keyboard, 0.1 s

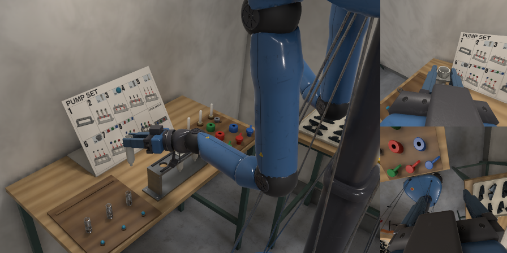R 364 728 1282, 0 100 0, 65 0 76, 94. L -175 682 944, -95 18 25, 28 18 94, 33. Base. Camera 1710, 1 55 83, 100 -2 0

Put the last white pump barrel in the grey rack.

L> d14 r4 w5 i2 e3 j1 x6
